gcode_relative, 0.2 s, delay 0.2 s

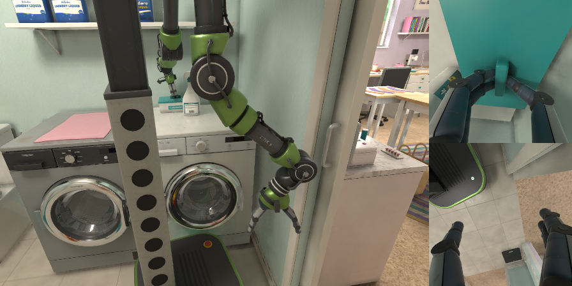R 253 -288 730, 7 -3 -100, 94 -34 8, 126, tips 0 -75 146, 12 74 147, -12 74 147. L 146 780 949, 20 -7 -98, 18 98 -4, 12, tips 0 15 144, 12 -14 145, -12 -14 146. Base. Camera -101 -761 1282, 29 87 -41, 95 -33 -2

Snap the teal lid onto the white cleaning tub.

T2 G91 G1 X0.0 Y-0.1 Z-2.1 A0.0 B0.0 C0.0 S0.0
